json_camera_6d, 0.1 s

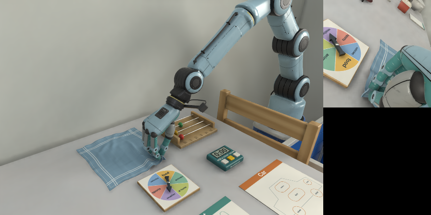R -6 153 816, -3 90 43, -81 24 -54, 0, tips 19 53 145, 25 68 149, 5 63 147, -15 62 145, -33 64 130. Camera 1267, 1 -89 -45
{"arm": {"position": [-0.006, 0.153, 0.816], "rotation": [0.590, 0.364, -0.720, -0.807, 0.237, -0.542], "gripper": 0.000, "thumb": [0.019, 0.053, 0.145], "index": [0.025, 0.068, 0.149], "middle": [0.005, 0.063, 0.147], "ring": [-0.015, 0.062, 0.145], "little": [-0.033, 0.064, 0.130]}}

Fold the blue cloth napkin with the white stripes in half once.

{"arm": {"position": [-0.017, 0.136, 0.797], "rotation": [0.593, 0.363, -0.719, -0.805, 0.250, -0.538], "gripper": 0.000, "thumb": [0.021, 0.072, 0.136], "index": [0.024, 0.051, 0.143], "middle": [0.006, 0.060, 0.145], "ring": [-0.015, 0.062, 0.145], "little": [-0.033, 0.065, 0.130]}}
